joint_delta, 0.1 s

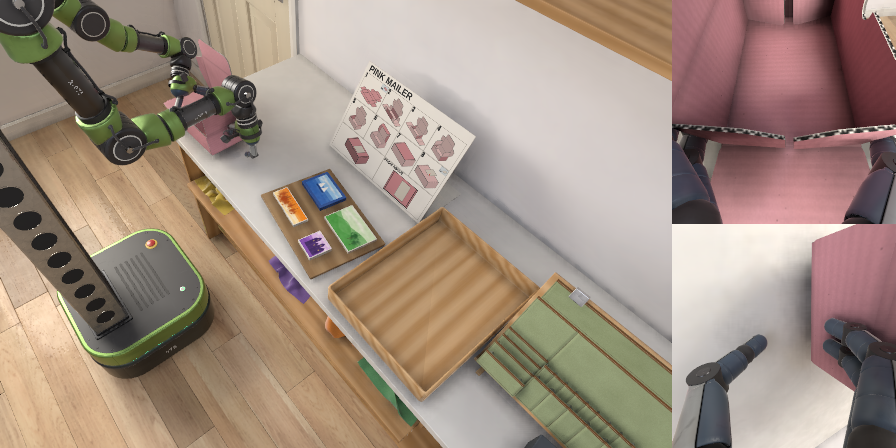R joints -4 5 86 -15 -91 -87, 493 -160 54, 0 43 -90, -2 90 43, 58, tips 0 -26 146, 12 49 147, -12 49 147. L joints 7 25 33 36 -106 -40, 483 87 24, 6 -85 -53, -99 3 -15, 126, tips 0 94 134, 12 -92 134, -12 -81 143. Torso joints 731. Base. Camera 9 -1153 1089, 40 45 -80, 77 -63 4

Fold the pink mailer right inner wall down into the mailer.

R552498517581495442499i500496500m500497501 L481490518515511525500t500486508i500505503m500505502 B500500500
